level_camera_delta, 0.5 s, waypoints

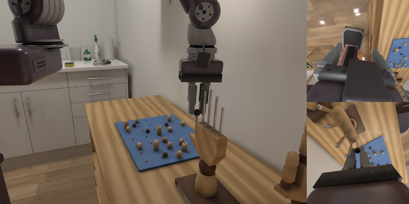R 111 178 492, -1 100 1, -100 -1 -1, 16. L -470 118 867, 0 100 0, 100 0 8, 94. Base. Camera 394, 0 31 95, 100 0 0

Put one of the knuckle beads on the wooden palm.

R500504500500500500484 L500500500500500500500 B500500500
